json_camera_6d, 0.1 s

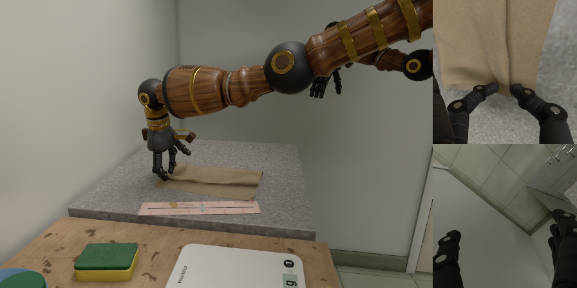R 459 -214 1261, 0 95 31, -82 18 -55, 126, tips 0 -75 145, 23 74 147, 0 74 147, -23 74 147. L -138 79 869, 7 87 49, -32 48 -82, 17, tips 0 18 145, 23 -99 132, 0 -17 147, -23 -100 132. Camera 373, 0 -95 -31
{"right": {"position": [0.459, -0.214, 1.261], "rotation": [0.575, 0.250, -0.779, -0.818, 0.180, -0.546], "gripper": 0.126, "thumb": [0.000, -0.075, 0.145], "index": [0.023, 0.074, 0.147], "middle": [0.000, 0.074, 0.147], "ring": [-0.023, 0.074, 0.147]}, "left": {"position": [-0.138, 0.079, 0.869], "rotation": [0.946, 0.093, -0.310, -0.315, 0.483, -0.817], "gripper": 0.017, "thumb": [0.000, 0.018, 0.145], "index": [0.023, -0.099, 0.132], "middle": [0.000, -0.017, 0.147], "ring": [-0.023, -0.100, 0.132]}}

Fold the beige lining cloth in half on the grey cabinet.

{"right": {"position": [0.459, -0.214, 1.260], "rotation": [0.575, 0.250, -0.779, -0.818, 0.180, -0.546], "gripper": 0.126, "thumb": [0.000, -0.075, 0.145], "index": [0.023, 0.074, 0.147], "middle": [0.000, 0.074, 0.147], "ring": [-0.023, 0.074, 0.147]}, "left": {"position": [-0.133, 0.060, 0.864], "rotation": [0.925, 0.118, -0.362, -0.373, 0.471, -0.799], "gripper": 0.027, "thumb": [0.000, 0.025, 0.145], "index": [0.023, -0.103, 0.128], "middle": [0.000, -0.024, 0.147], "ring": [-0.023, -0.102, 0.129]}}
